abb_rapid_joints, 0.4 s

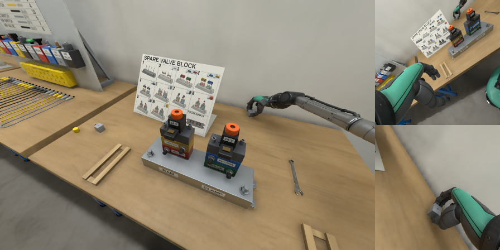R joints 89 55 -85 56 93 -31 -9, 728 -434 25, 23 2 -97, 97 11 23, 23, tips 15 30 123, 23 68 125, 6 67 124, -10 40 63, -21 40 57. L joints 99 124 -40 134 134 -84 -8, 269 329 303, -1 0 -100, -86 50 1, 55, tips 15 -12 124, 24 -81 125, 6 -82 126, -9 -40 66, -22 -39 59. Torso joints 175. Base. Camera 184 -11 427, 75 -10 -65, -11 -99 2
T_ROB_R: MoveAbsJ [88.6,54.8,-84.5,56.4,93.2,-30.6,-8.9], vmax, fine, tool0;
T_ROB_R: g_MoveTo 22.5;
T_ROB_R: Set_thumb [15.3,30.0,123.4];
T_ROB_R: Set_index [22.9,68.0,124.7];
T_ROB_R: Set_middle [5.7,67.1,124.4];
T_ROB_R: Set_ring [-9.7,40.0,63.3];
T_ROB_R: Set_little [-21.0,39.5,57.2];
T_ROB_L: MoveAbsJ [98.8,124.3,-40.0,134.1,133.6,-84.0,-7.6], vmax, fine, tool0;
T_ROB_L: g_MoveTo 54.5;
T_ROB_L: Set_thumb [14.9,-11.8,124.2];
T_ROB_L: Set_index [23.6,-80.8,125.1];
T_ROB_L: Set_middle [5.9,-81.7,125.5];
T_ROB_L: Set_ring [-9.4,-39.8,65.8];
T_ROB_L: Set_little [-21.6,-39.3,59.1];
Set_torso [175.4];
Set_base [0.0,0.0,0.0];

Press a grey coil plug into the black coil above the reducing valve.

T_ROB_R: MoveAbsJ [88.7,54.8,-84.5,56.4,93.2,-30.7,-8.9], vmax, fine, tool0;
T_ROB_R: g_MoveTo 7.5;
T_ROB_R: Set_thumb [19.3,63.0,109.4];
T_ROB_R: Set_index [20.9,49.3,118.9];
T_ROB_R: Set_middle [5.8,49.3,117.4];
T_ROB_R: Set_ring [-9.7,40.0,58.5];
T_ROB_R: Set_little [-20.8,39.9,53.9];
T_ROB_L: Set_thumb [14.8,-11.4,124.2];
T_ROB_L: Set_index [23.6,-81.4,125.1];
T_ROB_L: Set_middle [6.0,-82.1,125.5];
T_ROB_L: Set_ring [-9.4,-39.9,65.3];
T_ROB_L: Set_little [-21.5,-39.3,59.1];
